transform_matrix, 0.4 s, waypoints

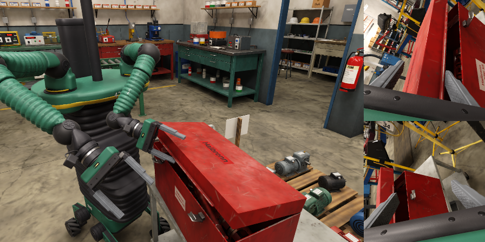R 696 -316 950, 80 22 -57, -29 -68 -67, 110. L 632 -72 967, 91 32 -27, -15 -34 -93, 83. Base. Camera 1118 -604 1395, -60 69 -41, 75 66 0
right matrix: 0.531 -0.294 0.795 0.696 -0.700 -0.680 0.216 -0.316 0.477 -0.671 -0.567 0.950; gripper: 0.110
left matrix: 0.386 -0.155 0.909 0.632 -0.885 -0.339 0.318 -0.072 0.259 -0.928 -0.268 0.967; gripper: 0.083
base: 0.000 0.000 0.000

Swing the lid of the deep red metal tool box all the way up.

right matrix: 0.531 -0.294 0.795 0.696 -0.699 -0.682 0.215 -0.313 0.479 -0.670 -0.568 0.950
left matrix: 0.377 -0.040 0.925 0.649 -0.923 -0.102 0.371 -0.035 0.080 -0.994 -0.076 1.038; gripper: 0.065
